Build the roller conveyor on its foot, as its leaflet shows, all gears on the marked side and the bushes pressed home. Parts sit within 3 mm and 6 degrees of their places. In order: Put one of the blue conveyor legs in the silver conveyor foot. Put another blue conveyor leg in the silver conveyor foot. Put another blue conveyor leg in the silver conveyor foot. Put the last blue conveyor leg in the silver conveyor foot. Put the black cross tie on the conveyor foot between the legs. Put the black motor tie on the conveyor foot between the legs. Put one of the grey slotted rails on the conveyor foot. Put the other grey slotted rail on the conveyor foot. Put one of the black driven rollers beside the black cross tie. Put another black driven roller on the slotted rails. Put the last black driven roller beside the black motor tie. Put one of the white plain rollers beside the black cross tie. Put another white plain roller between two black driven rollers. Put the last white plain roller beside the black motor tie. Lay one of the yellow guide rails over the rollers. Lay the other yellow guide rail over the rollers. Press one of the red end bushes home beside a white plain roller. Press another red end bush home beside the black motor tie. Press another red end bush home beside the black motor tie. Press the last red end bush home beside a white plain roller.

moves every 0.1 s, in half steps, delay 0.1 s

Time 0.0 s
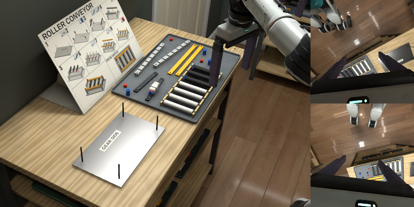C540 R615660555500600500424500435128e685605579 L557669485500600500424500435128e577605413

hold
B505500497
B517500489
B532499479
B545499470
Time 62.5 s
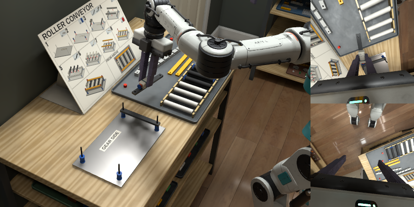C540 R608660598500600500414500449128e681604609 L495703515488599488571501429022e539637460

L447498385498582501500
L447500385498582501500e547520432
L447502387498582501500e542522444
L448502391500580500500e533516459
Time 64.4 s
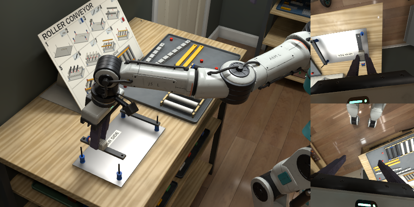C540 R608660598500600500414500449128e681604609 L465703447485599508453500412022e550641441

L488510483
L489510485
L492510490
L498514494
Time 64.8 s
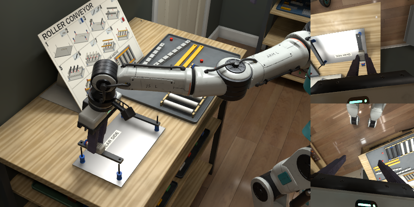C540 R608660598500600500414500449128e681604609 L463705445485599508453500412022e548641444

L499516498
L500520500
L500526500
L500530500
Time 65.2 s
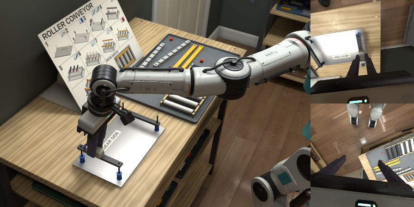C540 R608660598500600500414500449128e681604609 L463709444485599508454500411022e548641444

L500532500
L500526500
L500518500
L500510500
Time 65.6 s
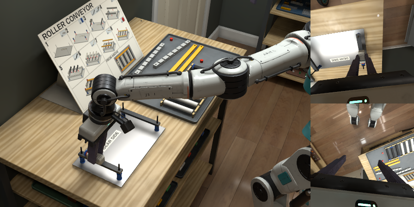C540 R608660598500600500414500449128e681604609 L463715444485599508453500411022e547641445

hold
hold
L500502500500500500510
L500502500500500500507
hold
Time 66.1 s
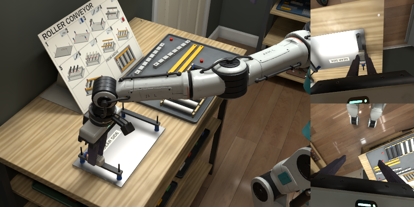C540 R608660598500600500414500449128e681604609 L463716444485598508453500412022e547641445

hold
L500496500
L500482500
L503468508
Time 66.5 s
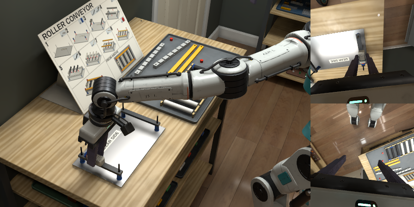C540 R608660598500600500414500449128e681604609 L463716444485598508453500412029e547641445

L514456535500498500500
L526448565500494500500
L536462595499486498500e523508473
L544486612499476496500e511508488
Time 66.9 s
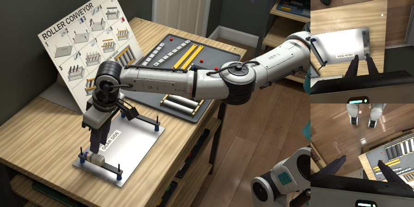C540 R608660598500600500414500449128e681604609 L465707451484598508455500411029e551641440

L548500619500468494500e497502503
L551502620500464494500
L549502621500462494500
L549504621502460493500
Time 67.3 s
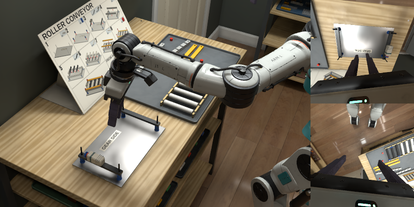C540 R608660598500600500414500449128e681604609 L475705476485599503477499403029e552642439

L549504621502460493500
L551504620502462493500
L551504620502462493500
L548504619502460493500
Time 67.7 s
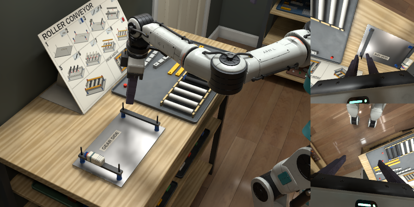C540 R608660598500600500414500449128e681604609 L487706506489599499510500400029e543638452

L549506621503460495500
L548506619503460495500
L548506619503460495500e477486588
L549506621503462495500e483484592
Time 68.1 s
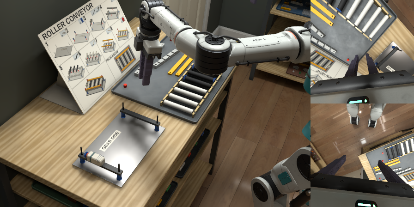C540 R608660598500600500414500449128e681604609 L497707530493600497536500407029e538636466

L547506621505462496500
L547508621505460496500
L549508621505460496500
L547508621505464496500
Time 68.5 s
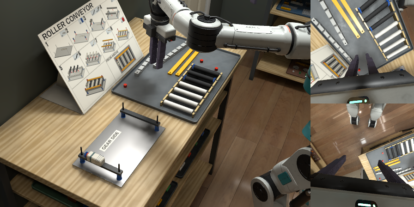C540 R608660598500600500414500449128e681604609 L507708556497600497562500422029e535634488

L547510619504470499500e517500608
L546514618504478499500e526502609
L542518612504488499500
L537524597503494501500
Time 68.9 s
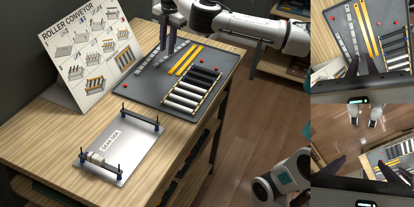C540 R608660598500600500414500449128e681604609 L518711583500600499579499438029e539635512

L526524569
L514520542
L506512517
hold
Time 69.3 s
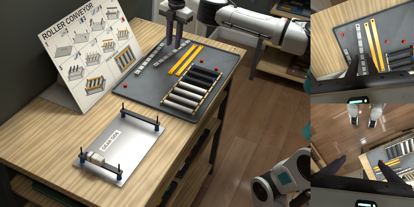C540 R608660598500600500414500449128e681604609 L524716599500600500580500441029e546639528

hold
hold
L498500501
hold
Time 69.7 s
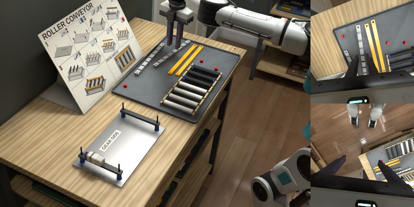C540 R608660598500600500414500449128e681604609 L524716600500600500580500440029e546639528

hold
hold
L499518498
L499536498
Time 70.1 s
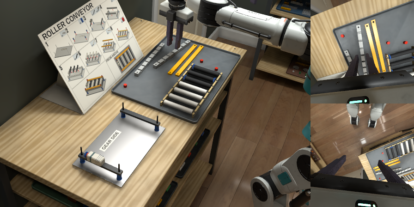C540 R608660598500600500414500449128e681604609 L524717600500600500580501440029e546639528

L497544499500502500500
L497538499
L497524499500500500500
hold
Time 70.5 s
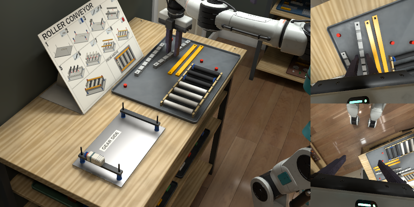C540 R608660598500600500414500449128e681604609 L524725599500600500580500440029e547643529

hold
hold
L500500500500500500471
hold
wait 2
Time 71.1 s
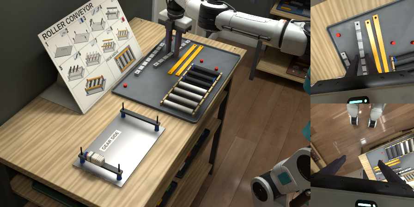C540 R608660598500600500414500449128e681604609 L523726599500600500580500440029e547644529

hold
hold
L500494500
L500484500
L499466498
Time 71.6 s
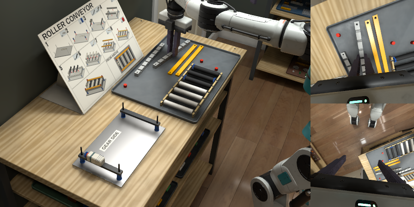C540 R608660598500600500414500449128e681604609 L524725599500600500580500440015e547644529

L499446496e493466492
L490436476
L473438439
L461454410499498498500
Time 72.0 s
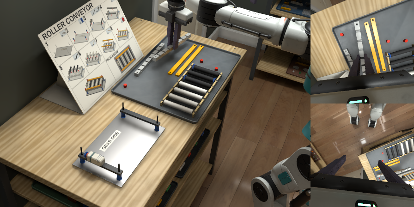C540 R608660598500600500414500449128e681604609 L523715597499600500580501440015e544637526

L454474393499496498500
L451488386499494498500
L451492386499494498500e479494400
L452492388497494499500e490492402
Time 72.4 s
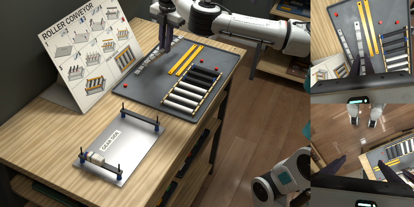C540 R608660598500600500414500449128e681604609 L511708572500600501582501442015e535634497

L452494388497494499500
L452494388498494501500
L449494386500494500500
L449496386500494500500
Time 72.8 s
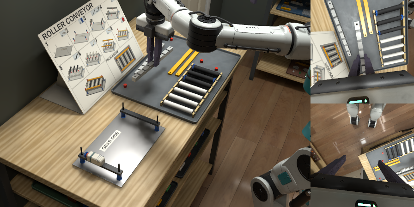C540 R608660598500600500414500449128e681604609 L502706550500600500584500446015e535634482

L449498386498494501500
L452498388498494501500
L451498386
L451500386498496501500
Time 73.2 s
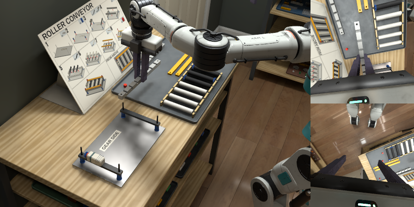C540 R608660598500600500414500449128e681604609 L490705521500600501586501450015e539637462

L449500386498494501500
L450500388498494501500
L450502388
L451502392500498500500
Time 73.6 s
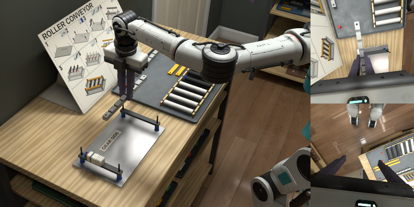C540 R608660598500600500414500449128e681604609 L480706499500600500588500453015e541638455

L455500399
L464500417
L475500445
L487500473
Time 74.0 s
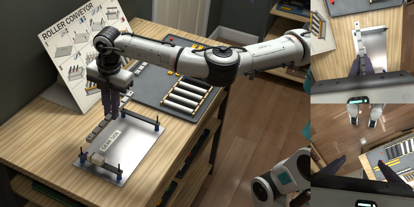C540 R608660598500600500414500449128e681604609 L471706477501600501589500453015e542638454

L493500492
hold
hold
hold
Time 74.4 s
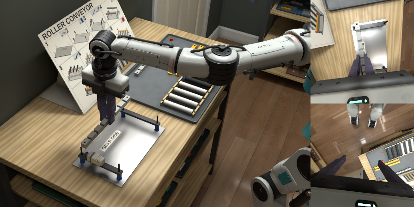C540 R608660598500600500414500449128e681604609 L469706474500600500588500453015e542638455

hold
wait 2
L491504505
L482510510
L482512510498500501500
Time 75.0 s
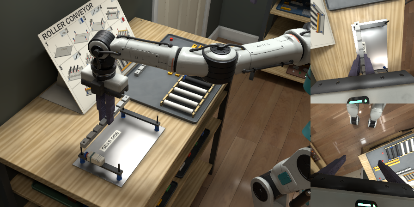C540 R608660598500600500414500449128e681604609 L468706474500600501588500453015e541638456

L487510506
L494512502
L500516500
L500520500
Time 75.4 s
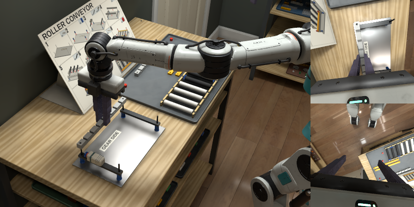C540 R608660598500600500414500449128e681604609 L466709476500600500589500453015e539638461

L500522500e498498501
L500524500e499498503
L500524500e499502503
L500520500e499506503
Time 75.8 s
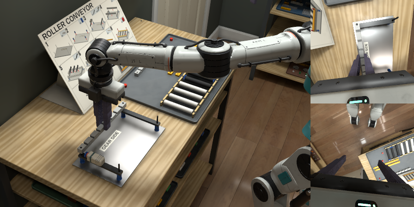C540 R608660598500600500414500449128e681604609 L466715476500600500589500454015e539639461

L500514500e499504503
Le499502503
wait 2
L500500500500500500513
hold
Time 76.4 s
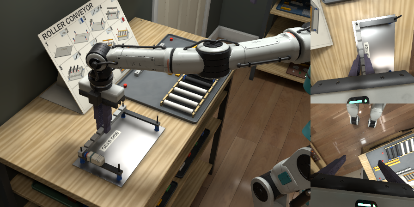C540 R608660598500600500414500449128e681604609 L466717476500600500589500454015e539639462

hold
hold
hold
hold
L500492500
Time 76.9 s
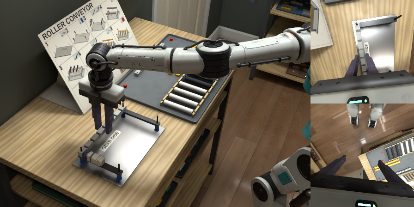C540 R608660598500600500414500449128e681604609 L466717476500600500589500454028e539639462

L500478500
L506462517
L515448545
L526454576
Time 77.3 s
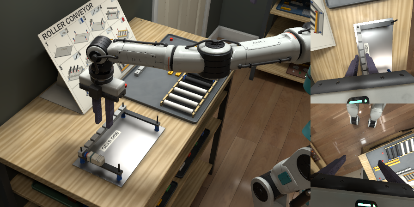C540 R608660598500600500414500449128e681604609 L466711478500600500589500454028e539638461

L531478599501498502500
L536496614
L540502618503498501500
Re500500500 L538502620503498503500e489490531
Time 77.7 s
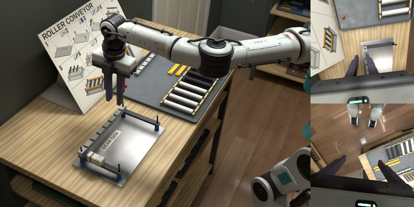C540 R608660598500600500414500449128e681604609 L474706501498600500589502454028e539637461

L540504618
L538502618503498501500
L540506618503498501500
L538506618503498503500
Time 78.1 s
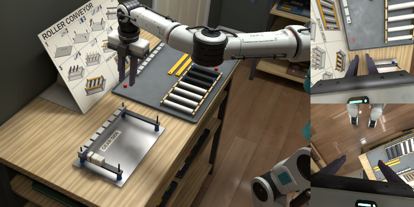C540 R608660598500600500414500449128e681604609 L482707527496600501590504456028e537636470

L537506616
L539506616503500503500e494494576
L538508618503498503500e499492585
L538508618503498503500
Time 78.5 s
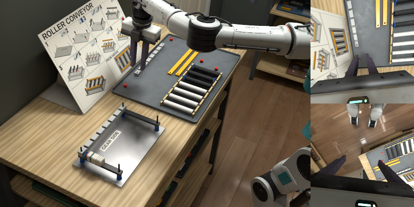C540 R608660598500600500414500449128e681604609 L490709553494600502590507457028e535635486

L538510618
L535516611
L534524600501500502500
L527526580
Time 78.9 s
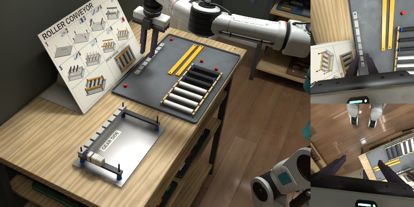C540 R608660598500600500414500449128e681604609 L498712578493600503590508458028e537636507

L515522552
L506514525503500501500
L501506510
hold
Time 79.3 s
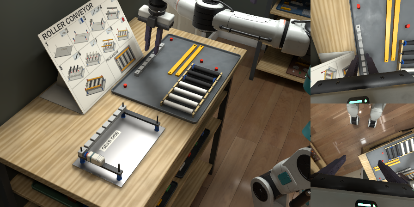C540 R608660598500600500414500449128e681604609 L502716588492600504590508458028e541639520

L500500500
hold
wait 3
L497516499
L497530499500502500500
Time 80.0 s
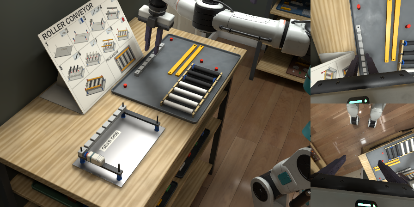C540 R608660598500600500414500449128e681604609 L502716588492600504590509458028e541639519

L497536499
L496532501
L498522501
hold
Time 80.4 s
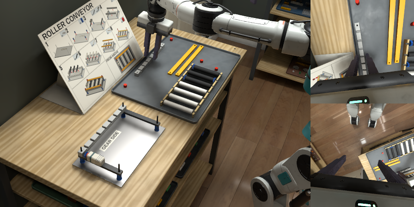C540 R608660598500600500414500449128e681604609 L501723588492600504590509457028e542643521

hold
hold
L500500500500500500472
hold
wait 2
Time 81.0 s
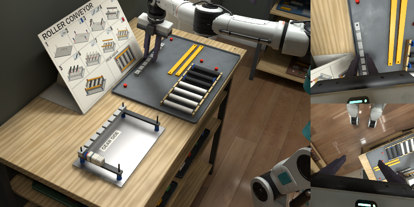C540 R608660598500600500414500449128e681604609 L501724588492600504590509457028e542643521

hold
hold
L500498500e499492504
L500488500
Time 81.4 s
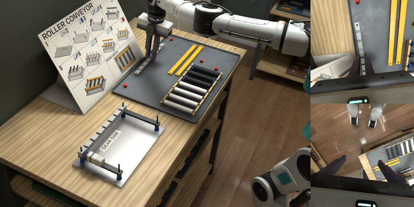C540 R608660598500600500414500449128e681604609 L501724588492600504590509457015e542643521

L500476500
L498452494
L499432485
L499432446
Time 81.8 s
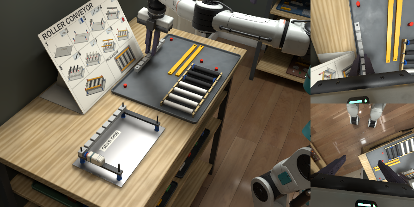C540 R608660598500600500414500449128e681604609 L501716587492600504590509457015e541640519

L498446406
L496468381499500496500e473478376
L497484372496502495500e484490379
L496490370496502495500e494502382
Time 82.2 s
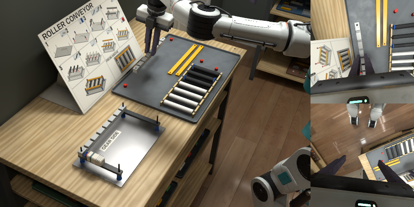C540 R608660598500600500414500449128e681604609 L500706566492600504590509457015e535633498

L496492370496500495500e504504387
L496494370498500494500
L498496370498502494500
L496498370496502495500
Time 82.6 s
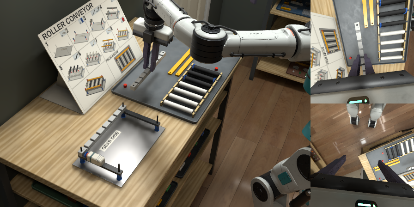C540 R608660598500600500414500449128e681604609 L500704535495600503590506456015e538635466

L496498370
L496498370497502497500
L496500370497502497500
L496502370496502495500
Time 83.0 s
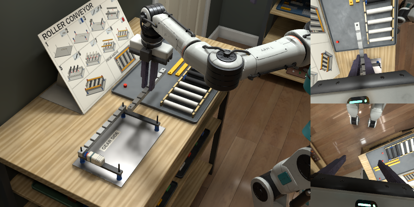C540 R608660598500600500414500449128e681604609 L499703510497600502589503454015e544639450

L496502370e550526435
L495502371e550526441
L496502375497500499500e549524450
L496500381
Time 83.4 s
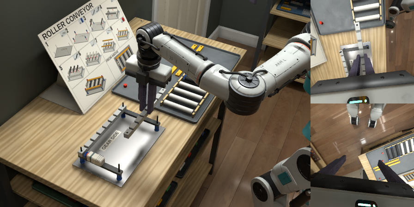C540 R608660598500600500414500449128e681604609 L498704481499600501589501454015e555644435

L498500393
L497500421
L499502452
L499500477
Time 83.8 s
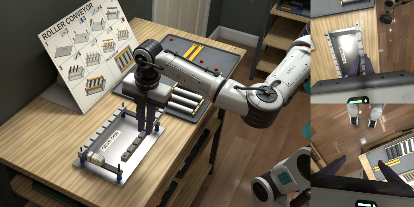C540 R608660598500600500414500449128e681604609 L498704461500600500589501454015e564647427

hold
hold
hold
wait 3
L489506506
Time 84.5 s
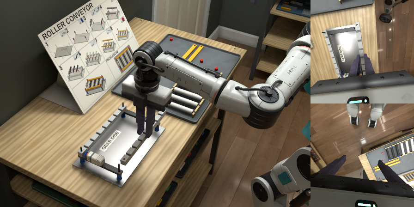C540 R608660598500600500414500449128e681604609 L498704459500600500589500454015e565647427

L480510511
L482512510
L489512506
L496512501
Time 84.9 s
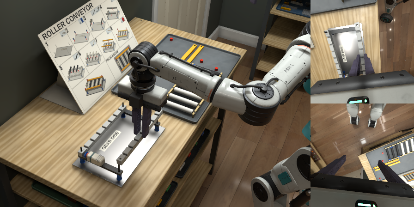C540 R608660598500600500414500449128e681604609 L495706461500600500589500454015e562646429

L498514501
L500520500
L500524500
L502526499
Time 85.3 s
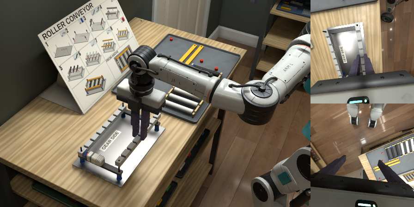C540 R608660598500600500414500449128e681604609 L494709461499600500589500454015e562646429

L502524499
L500520500
L500516500
hold
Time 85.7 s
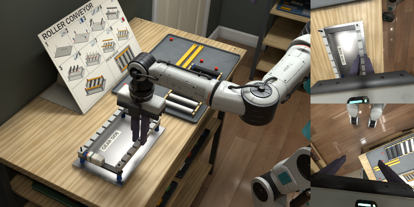C540 R608660598500600500414500449128e681604609 L494714461499600500589501454015e562646429

hold
L500502500
hold
L500502500500500500515
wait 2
